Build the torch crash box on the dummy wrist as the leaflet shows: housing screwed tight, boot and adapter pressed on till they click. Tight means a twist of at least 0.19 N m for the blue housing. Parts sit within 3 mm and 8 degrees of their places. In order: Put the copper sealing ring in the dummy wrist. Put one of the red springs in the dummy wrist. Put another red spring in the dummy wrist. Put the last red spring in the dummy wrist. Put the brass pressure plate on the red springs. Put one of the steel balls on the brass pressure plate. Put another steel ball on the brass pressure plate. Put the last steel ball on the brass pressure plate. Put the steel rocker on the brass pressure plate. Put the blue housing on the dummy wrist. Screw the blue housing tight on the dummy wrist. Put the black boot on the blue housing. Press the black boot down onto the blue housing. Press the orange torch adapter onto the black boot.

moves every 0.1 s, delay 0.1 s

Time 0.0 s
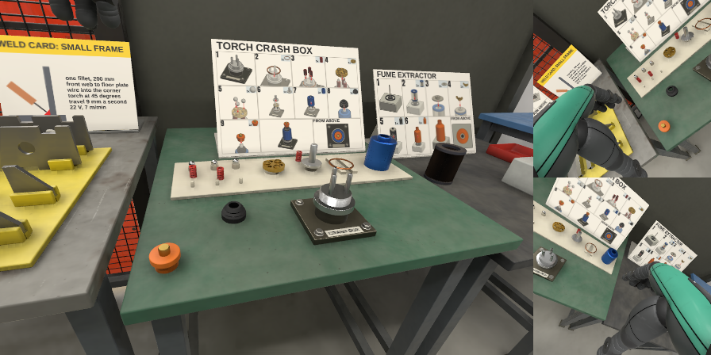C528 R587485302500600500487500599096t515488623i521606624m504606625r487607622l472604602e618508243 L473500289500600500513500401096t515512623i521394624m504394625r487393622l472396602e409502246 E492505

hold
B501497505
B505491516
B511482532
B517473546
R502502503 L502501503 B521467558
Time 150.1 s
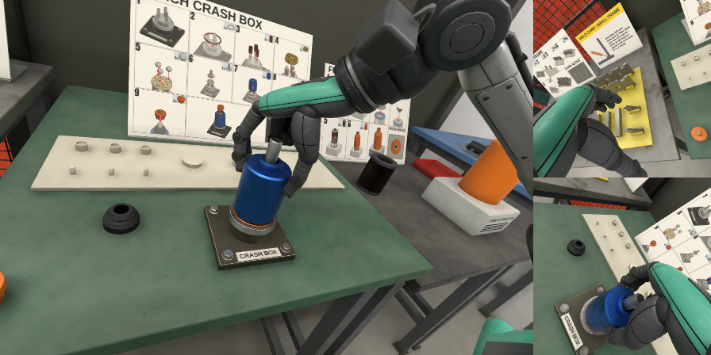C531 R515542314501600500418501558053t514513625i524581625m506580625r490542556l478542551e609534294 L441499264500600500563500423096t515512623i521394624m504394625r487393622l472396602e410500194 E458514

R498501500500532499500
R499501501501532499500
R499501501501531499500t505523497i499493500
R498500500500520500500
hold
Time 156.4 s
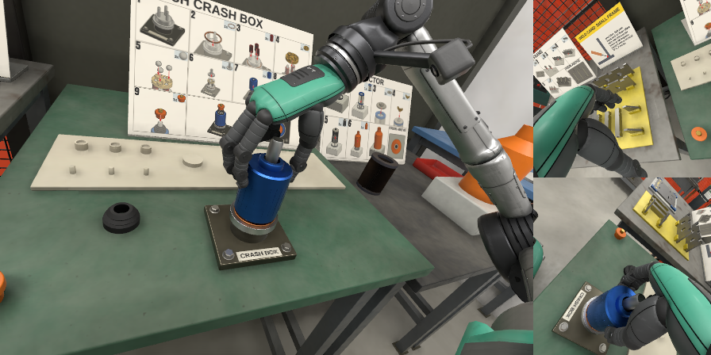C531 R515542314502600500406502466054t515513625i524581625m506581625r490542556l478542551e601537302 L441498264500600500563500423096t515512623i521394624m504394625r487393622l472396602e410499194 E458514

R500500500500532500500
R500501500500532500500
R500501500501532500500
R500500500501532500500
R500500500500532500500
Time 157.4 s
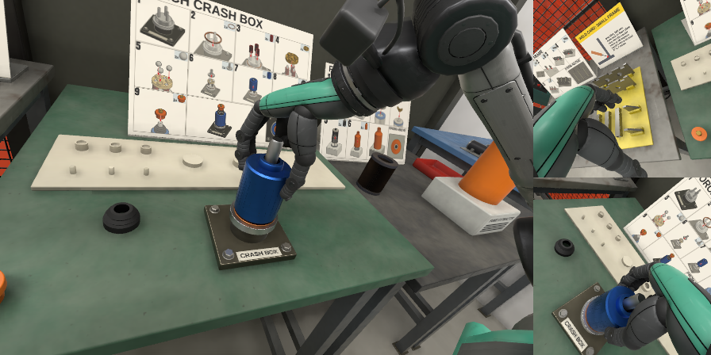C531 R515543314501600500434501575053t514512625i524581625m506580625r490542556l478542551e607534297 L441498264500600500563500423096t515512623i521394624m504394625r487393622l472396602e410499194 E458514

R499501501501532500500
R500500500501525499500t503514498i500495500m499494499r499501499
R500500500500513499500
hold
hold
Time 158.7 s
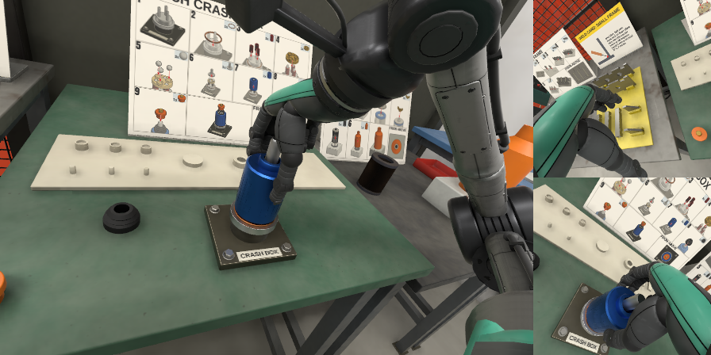C531 R515543314501600500469500595059t515509624i524583625m505582625r490543556l478542551e593538308 L441498264500600500563500423096t515512623i521394624m504394625r487393622l472396602e410499194 E458514

Rt500494500m501507500r500500505l501498505
Rt500497500r500499504l501499503
R500499500500499500500r500499507l501498505
R500499500500492500500
R500498500500482500500r500499504
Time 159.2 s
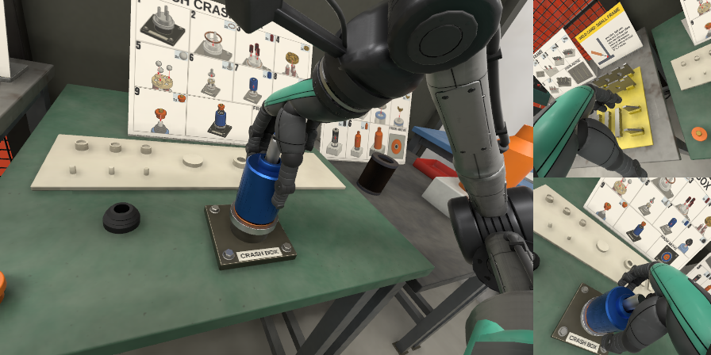C531 R515542314501600500469500595074t515502624i524591626m506591625r490541562l479540556e593538308 L441498264500600500563500423096t515512623i521394624m504394625r487393622l472396602e410499193 E458514

R500499499500468499500r500500502l500500502
R501499499499456500500l500500501
R501499499499451501500
R500499500499450501500
R499499501499449501500
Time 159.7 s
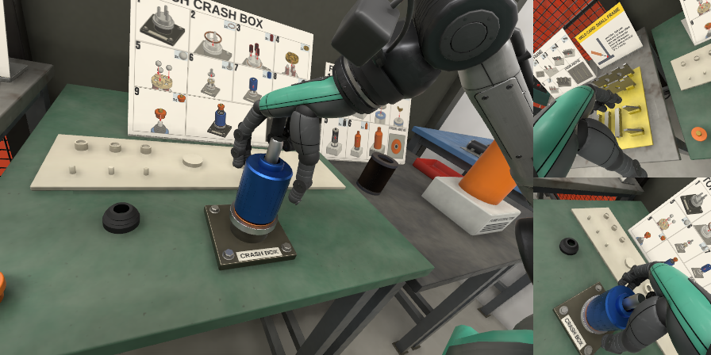C531 R515542313503600500425502566074t515502624i524591626m506591625r490540566l479539560e609533294 L441498264500600500563500423096t515512623i521394624m504394625r487393622l472396602e410499193 E458514

R499499501499449501500
R500499501499449501500
R501500500499449501500
R500500500499449500500e464518531
R499500500499449500500
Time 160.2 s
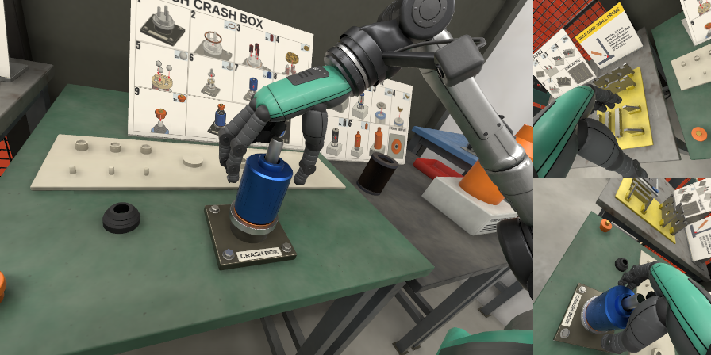C531 R515542314501600501404501471074t515502624i524591625m506591625r490541566l479539560e603537300 L441498264500600500563500423096t515512623i521394624m504394625r487393622l472396602e410499193 E458514

R499500499499449499500
R500501499499453499500e454512525
R500500500500470499500
R500500500500488499500
R501498499
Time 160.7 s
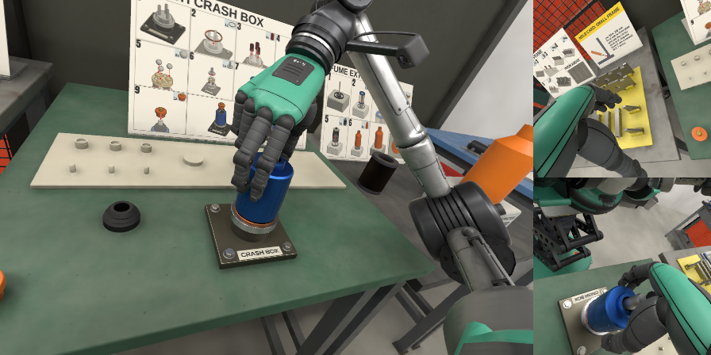C531 R515542313501600500455500411074t515502624i524591625m506591625r490541566l479539560e583543313 L441498264500600500563500423096t515512623i521394624m504394625r487393622l472396602e410499193 E458514

hold
hold
hold
Rt500505500i500495500m500495500
hold
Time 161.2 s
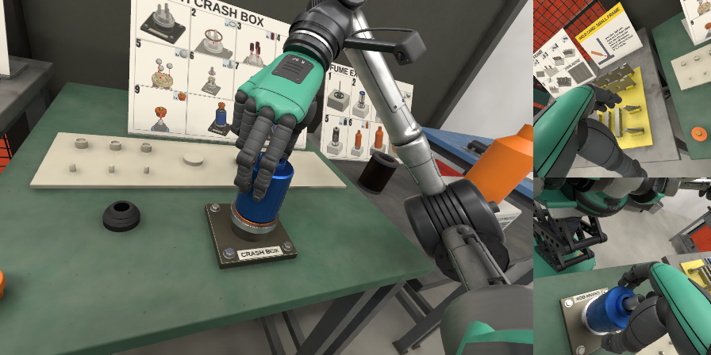C531 R515541313501600500457500410074t515502624i524591625m506591625r490541566l479539560e582543313 L441498264500600500563500423096t515512623i521394624m504394625r487393622l472396602e410499193 E458514

Rt500505500m500495500
Rt500505500i500495500m500495500
Rt500505500m500495500
Rt500505500i500495500m500495500
Rt500505500i500495500m500499500
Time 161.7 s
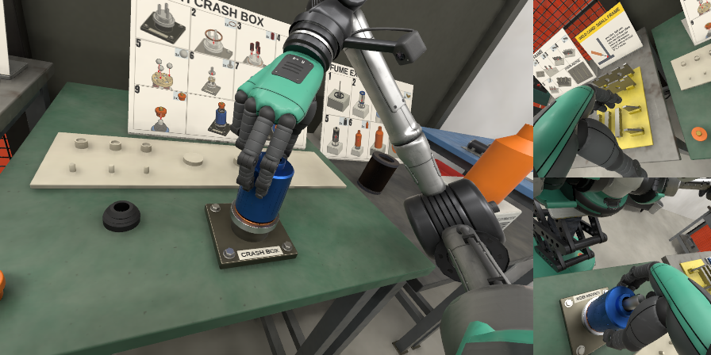C531 R515541313501600500457500410059t515509624i524583625m506583626r490541566l479539560e582543313 L441498264500600500563500423096t515512623i521394624m504394625r487393622l472396602e410499194 E458514

Rt500504500i500499500
Rt500503500i499499500m500498499
R500501500t500507500i499497500m500495499r500500498l500500498
Rt501512499i499493500m500492499r500500497l501500497
R500501500t501512499i499493499
Rt501513499i499493499m500492499r500500497l501501497
Rr500500497
R500501500501507500500l500500498
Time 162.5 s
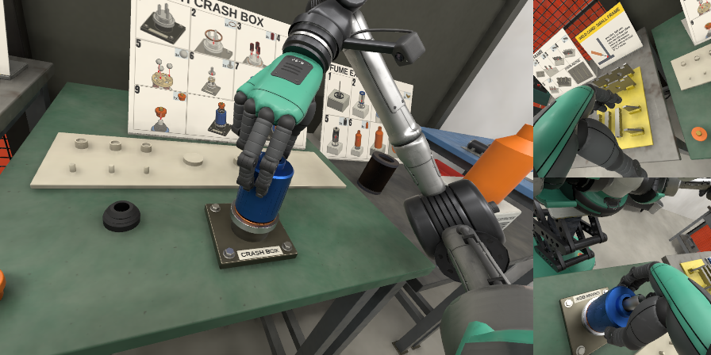C531 R515542313501600500457500410054t515513624i524581625m506581625r490541562l479540556e582543313 L441498264500600500563500423096t515512623i521394624m504394625r487393622l472396602e410499194 E458514

R500501500501520500500r500500497l500500498
R501501500500529500500
R501501501500533500500i500494500r500501497l500501498
R500500501500533500500
R500500501501533500500
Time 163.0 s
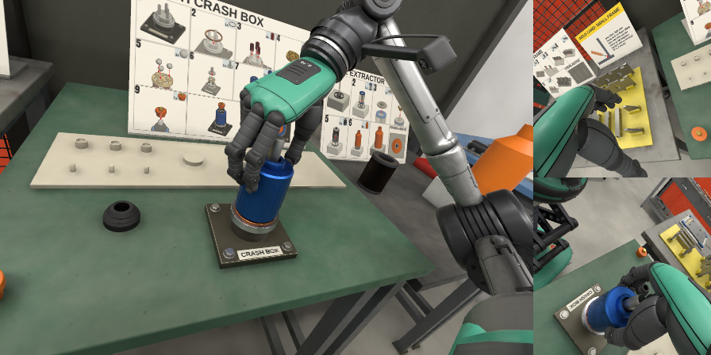C531 R515542313502600500424501435054t515512625i524581625m506581625r490541558l479540553e592541308 L441498264500600500563500423096t515512623i521394624m504394625r487393622l472396602e410499194 E458514

R501501500501533500500r500501498l500501499
R501501500501533500500
R501501500500532500500
R500500500500532501500
R500501500501533500500
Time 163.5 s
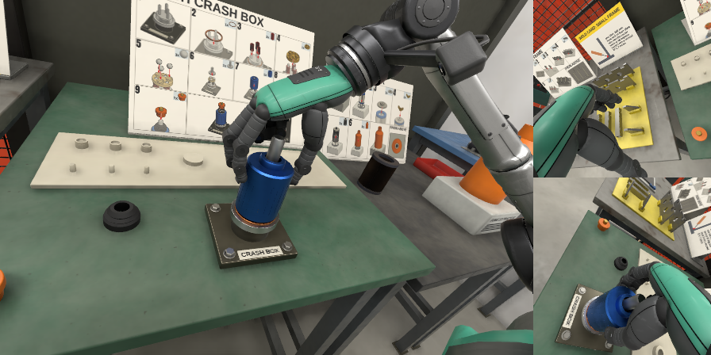C531 R515542313502600500401502489053t515512625i525581626m506581625r490542556l478541551e606535298 L441498264500600500563500423096t515512623i521394624m504394625r487393622l472396602e410499194 E458514

R500501500501533500500
R500500500501532500500
R500501500501532500500
R500501500500532500500
R500501500500532500500
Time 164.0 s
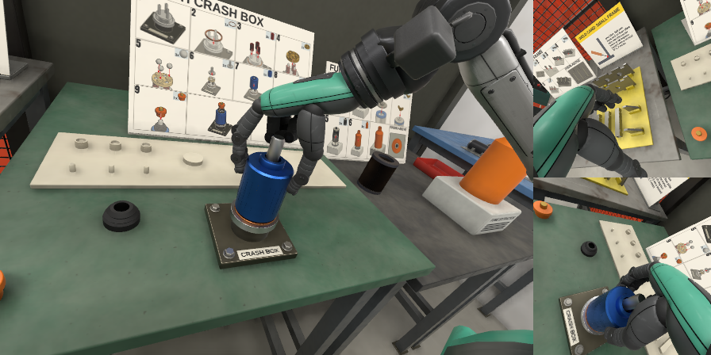C531 R515542313501600500412501547053t515512625i525580626m506581625r490542556l478541551e611532292 L441498264500600500563500423096t515512623i521394624m504394625r487393622l472396602e410499194 E458514

R500501500500532500500
R500501500501533500500
R500501500501533499500
R500501500500532499500
R500500500500525499500
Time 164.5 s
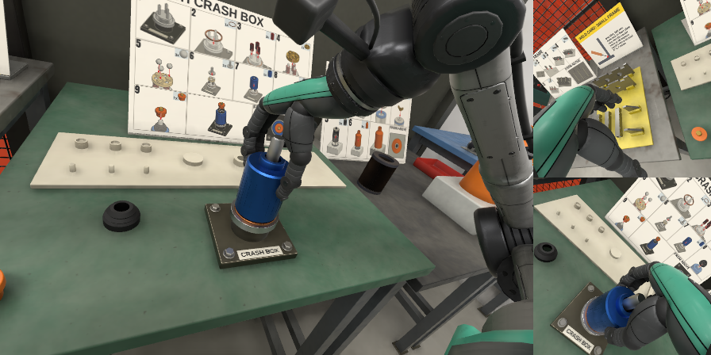C531 R515542313501600500453500588053t515512625i525580626m506581625r490542556l478541551e600538303 L441498264500600500563500423096t515512623i521394624m504394625r487393622l472396602e410499194 E458514

R500500500500513499500
hold
hold
Rt502514498i498494499m500494499r500501499l500501499
R500500500500500500500t501507500i499497500m500497500r500501500
Rt499500500i501500500m500500501r500499500l500500501
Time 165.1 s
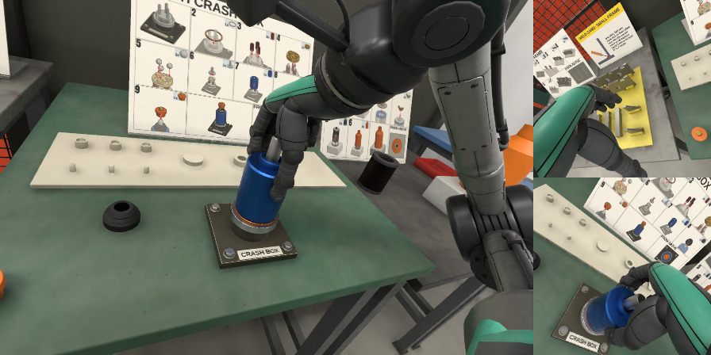C531 R515542313501600500469501595053t515512625i524580626m506581625r490542556l478542551e592538308 L441498264500600500563500423096t515512623i521394624m504394625r487393622l472396602e410499194 E458514

Rt500499500i501501500m500501500r500499500l500499501
Rt500499500i500502500m500502500
Rt500498500i500502500m500502499
Rt500498500i500503500m500503500
Rt500492500i500509500m500508500r500499502l500500501
Ri499508500m500508500r500499506l501498505
Rr500500505l501499504
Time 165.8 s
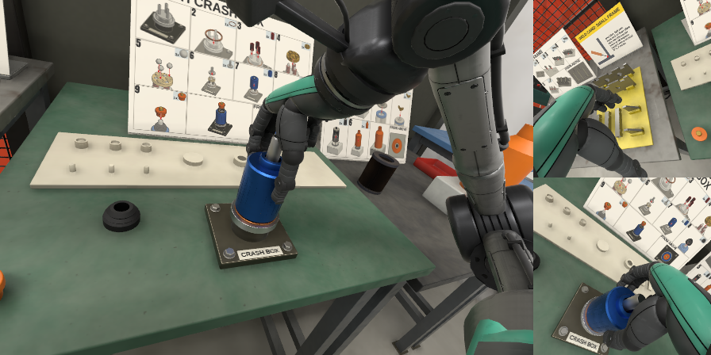C531 R515542313501600500469501595068t514505625i525588626m506588626r490541557l478541552e592538308 L441498264500600500563500423096t515512623i521394624m504394625r487393622l472396602e410499194 E458514

Rr500500503l501498504
R500499499500496500500t501500500r500500502l501499503
R500499499500488500500r500500502
R500499499500476500500r500500502l500500502
R501499500499462500500r500500502
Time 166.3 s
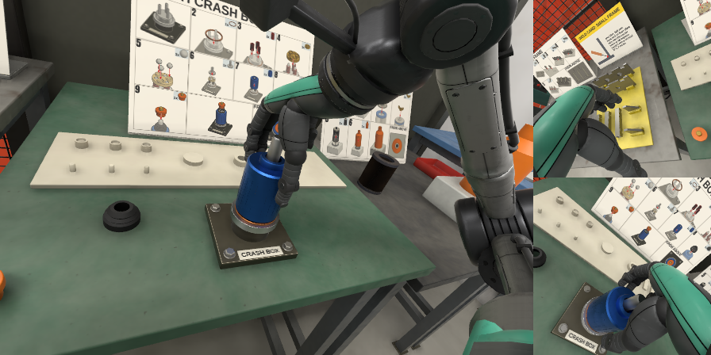C531 R515542313502600500462501593074t515502625i524591626m506592625r490541563l479539558e595538307 L441498264500600500563500423096t515512623i521394624m504394625r487393622l472396602e410499194 E458514

R501499500499452500500r500500502l500500501
R500498500499449501500r500500502
R499498500499449502500
R499499501499449502500
R500500501499449501500
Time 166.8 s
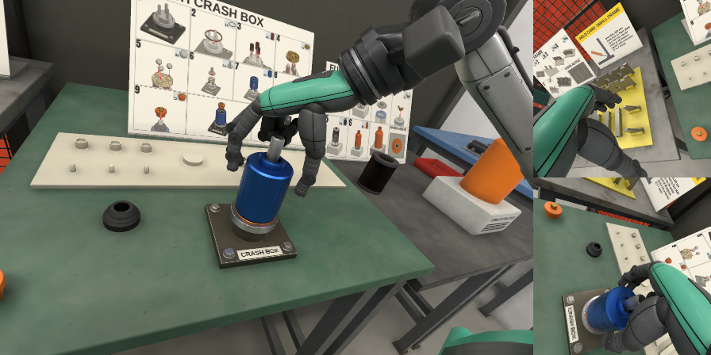C531 R515542313502600500404502526074t515502625i524591626m506592625r490541566l479539559e610532293 L441498264500600500563500423096t515512623i521394624m504394625r487393622l472396602e410499194 E458514

R500500500499449501500
R500500500499450500500e467518531
R499500500499450500500
R499499500499449500500
R500500500499449499500e450514528
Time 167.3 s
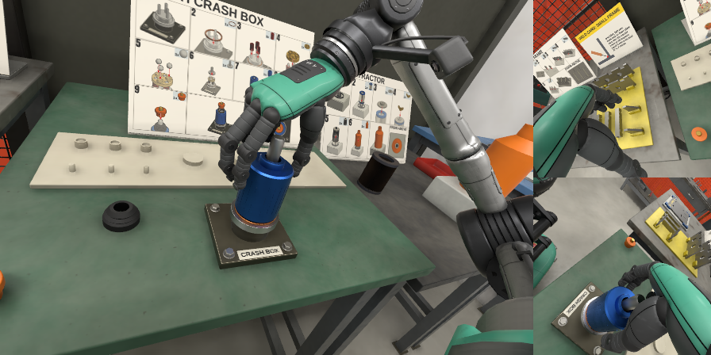C531 R515541313501600500421501438074t515502625i524591626m506592625r490541566l479539559e597540305 L441498264500600500563500423096t515512623i521394624m504394625r487393622l472396602e410499194 E458514

R500500500500460499500
R500499499500480499500
R500499499
hold
hold
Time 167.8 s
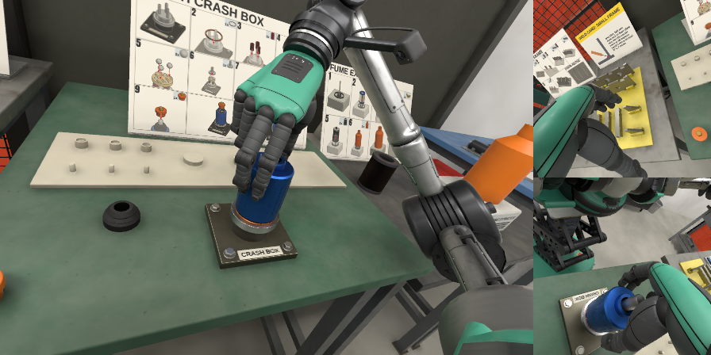C531 R515541313501600500457500410074t515502625i524591626m506592625r490541566l479539559e582544313 L441498264500600500563500423096t515512623i521394624m504394625r487393622l472396602e410499194 E458514

R500500500500500500500
Rt500502500i500498500m500497500
Rt500504500i500496500m500495500
Rt500504500i500496500m500495500
Rt500504500i500496500m500495500
Rt500504500i500496500m500495500
Rt500504500i500496500m500495500
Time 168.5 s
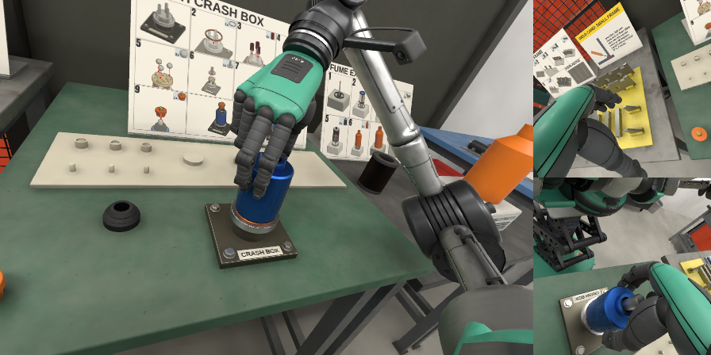C531 R515541313501600500457500410066t515506625i524587626m506587625r490541566l479539559e582544313 L441498264500600500563500423096t515512623i521394624m504394625r487393622l472396602e410499194 E458514

Rt500504500i500495500m500495500
Rt500504500i500495500m500495500
Rt500504500i500495500m500500499
Rt500501500i500499500m500499500
Rt500505500i499498500m500497500r500500499
R500501500t500510499i499495499m500493499r500500497l500500498
Rt500513498i499493499m500493498l501500497
R501501500t500512499r500500497
R501501500t500513499i499493500m500492499r500500497l501501497
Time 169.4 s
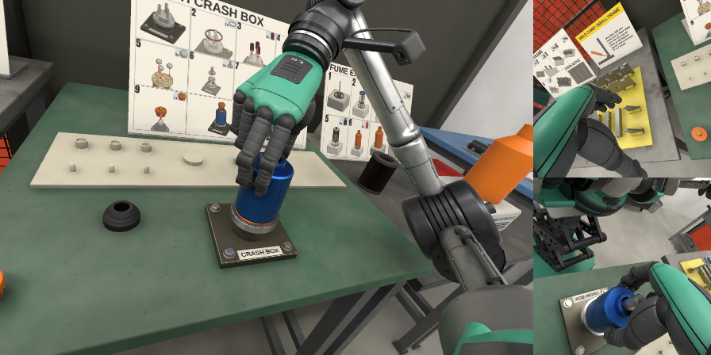C531 R515542313501600500457500410054t515512624i524581625m506580625r490541563l479539558e582544313 L441498264500600500563500423096t515512623i521394624m504394625r487393622l472396602e410499194 E458514

R500501500
Rt501513499r500500497l500500498
Rr500500497l500500498
R500501500500502500500
R500501500501513500500r500501497l500501498
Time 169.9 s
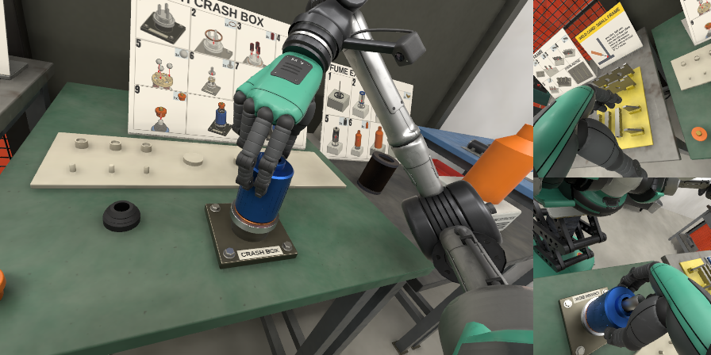C531 R515542313501600500457500410054t515512624i524581626m506580625r490541559l479539554e582544313 L441498264500600500563500423096t515512623i521394624m504394625r487393622l472396602e410499194 E458514

R501501500501525500500
R501501500500531500500
R500500500500532500500
R500500501501533500500r499501499l500501499
R500501500501533500500
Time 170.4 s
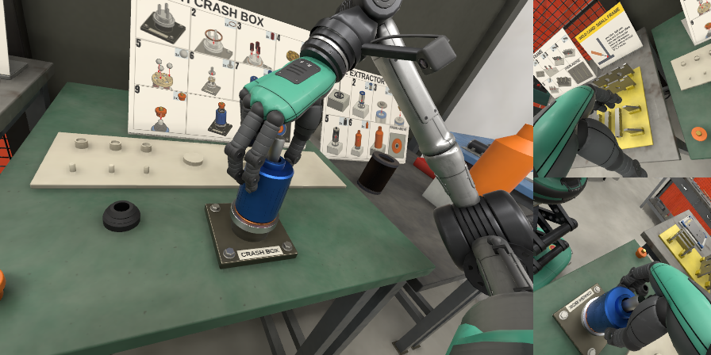C531 R515542313501600500424501435053t514512624i524580626m506580625r491541557l479540552e593542308 L441498264500600500563500423096t515512623i521394624m504394625r487393622l472396602e410499194 E458514

R501501500501533500500
R501500500500532500500
R500501500500532500500
R500501500501533500500
R501500500501533500500
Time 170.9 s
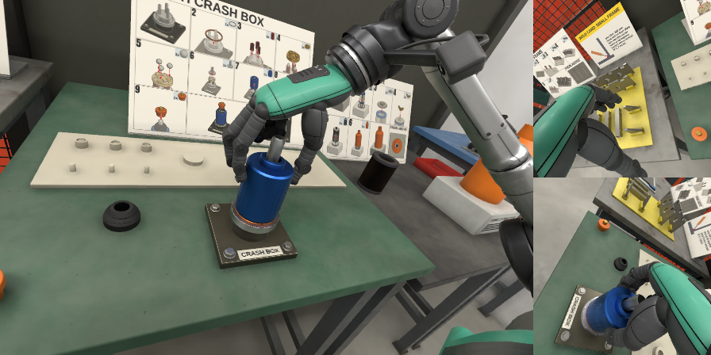C531 R515542313501600500401501489053t515511624i524580626m506580625r490542556l478541551e606535297 L441498264500600500563500423096t515512623i521394624m504394625r487393622l472396602e410499194 E458514

R500500500501532500500
R500501500501532500500
R500501499500532500500
R500501499500532500500
R500501499500532500500
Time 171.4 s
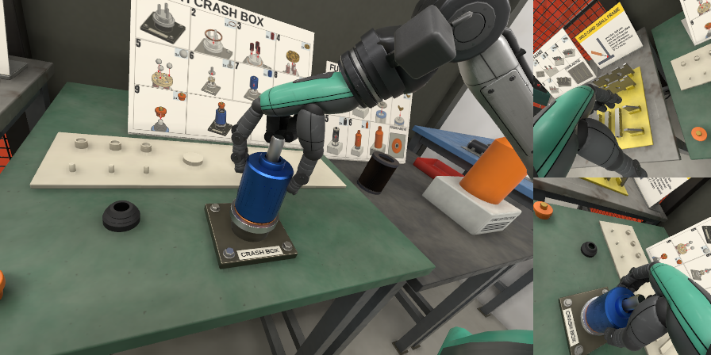C531 R515542313501600500412501547053t514511624i524580626m506580625r490542556l478541551e611532292 L441498264500600500563500423096t515512623i521394624m504394625r487393622l472396602e410499194 E458514

R500501499501532499500t503514499m500493499r500501500l500501500
R500501500501532499500
R500501500500533499500
R500501499500531500500
R499501499500519499500
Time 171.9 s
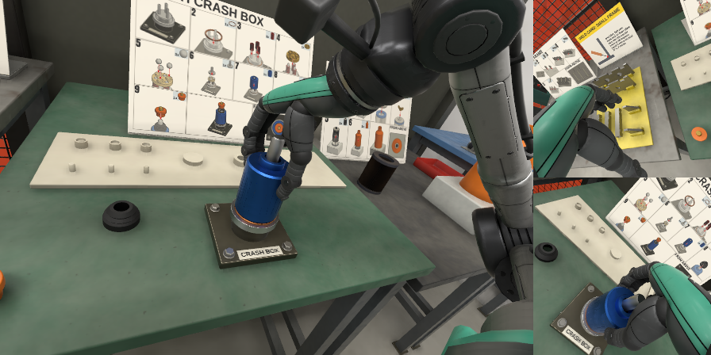C531 R515542313501600500453500588053t515511624i524580626m506580626r490543556l478542551e597539305 L441498264500600500563500423096t515512623i521394624m504394625r487393622l472396602e410499194 E458514

hold
R500500499500501499500
hold
hold
R500500500500500500500t503510499i500495499m500495499
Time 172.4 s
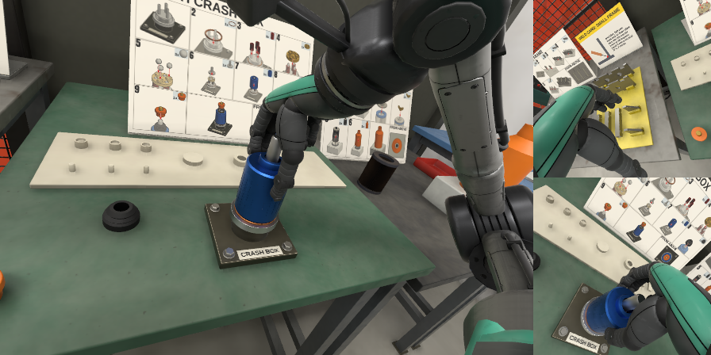C531 R515542313501600500469500595053t514512624i524580626m506580626r490543556l478542551e592538308 L441498264500600500563500423096t515512623i521394624m504394625r487393622l472396602e410499194 E458514

Rt501504500i500498500m500498500
Rt500499500i500501500m500501500
Rt500499500i500502500m500502500
Rt500498500i500502500m500502500
Rt500498500i500503500m500502500
Rt500495500i500506500m500506500r500499501l500499501
Rt500493500i500509500m500509500r500498504l500500503
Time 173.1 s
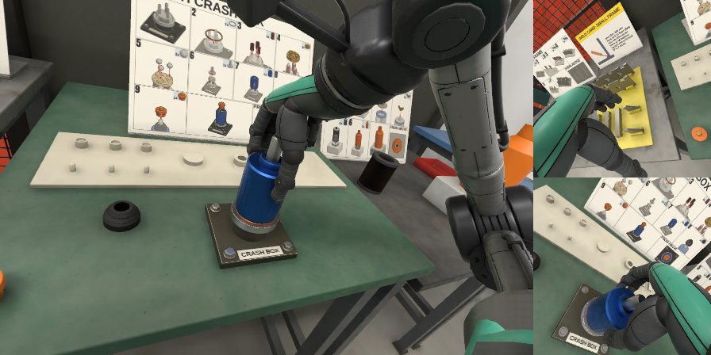C531 R515542313501600500469500595060t514508624i524583626m506583626r490543556l478542551e592538308 L441498264500600500563500423096t515512623i521394624m504394625r487393622l472396602e410499194 E458514

Rt501494500r500499503l500499504
Rt501497500r500499507l501498506
R500499499500499500500r500499505
R500498499500492500500m501501500r500499505l500499502
R500498500500483500500r500500502l500500502
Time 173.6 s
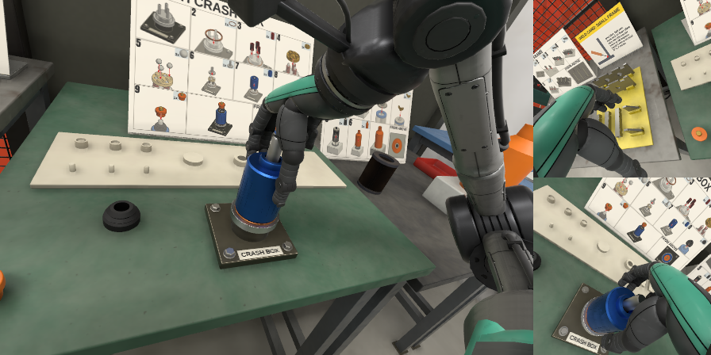C531 R515542313501600500468500595074t515502624i524591626m506591626r490540563l479540557e592538308 L441498264500600500563500423096t515512623i521394624m504394625r487393622l472396602e410499194 E458514

R501499501499468500500r500500502
R501500500499456500500
R501499499500451500500l501499501
R500499499500450501500
R499499500499449501500
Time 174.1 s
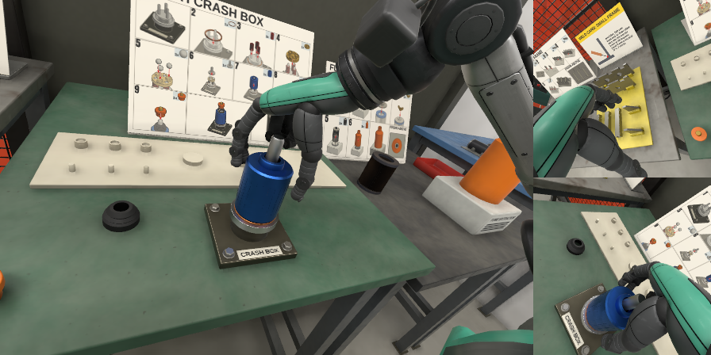C531 R515542313503600501414502552075t515502624i524592626m507592626r490540566l479539560e608533295 L441498264500600500563500423096t515512623i521394624m504394625r487393622l472396602e410499194 E458514

R500499501498449501500
R500500501498449501500
R500500501499449501500e472518528
R499500500499449500500
R500500500499449500500e456518532
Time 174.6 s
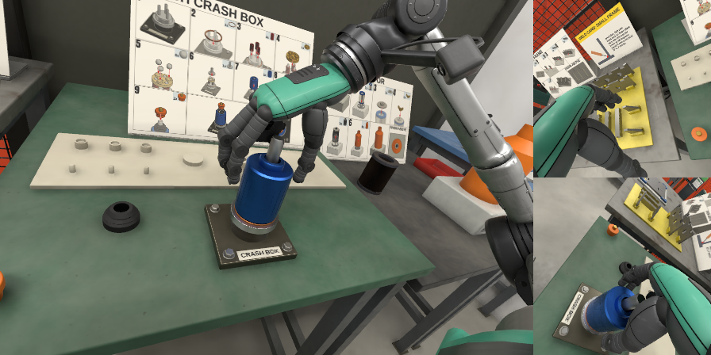C531 R515542313501600500408501462075t515502624i524592626m507592626r490540566l479539560e603538300 L441498264500600500563500423096t515512623i521394624m504394625r487393622l472396602e410499193 E458514

R500501500499449499500
R500499500500453499500e456509523
R500499499500470499500
hold
hold
